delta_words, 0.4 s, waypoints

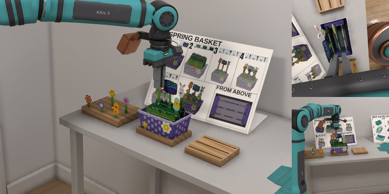R 59 560 1466, 1 100 0, -64 1 -77, 10. Camera 735, 1 38 92, 100 -3 0

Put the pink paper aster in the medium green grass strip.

R left 79 down 25 away 64 tipleft 1 open 10
